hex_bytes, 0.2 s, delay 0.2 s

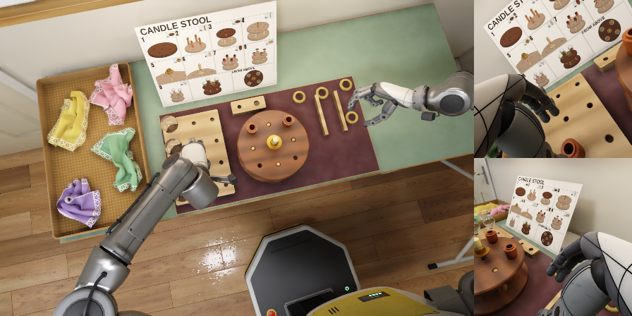R 366 885 289, -46 82 -35, -61 0 79, 48, tips 13 19 134, 25 83 136, 6 83 135, -11 44 71. L -105 955 166, 0 100 0, 30 0 -96, 56, tips 13 -15 134, 26 -87 136, 6 -87 136, -11 -43 71. Base. Camera 1087, 0 98 18, 100 0 0

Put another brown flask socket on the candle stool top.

80080080080080080089A8008008008008008008008008008008008008047FB8F580080080077E800800800800800800800800800800800800800800800
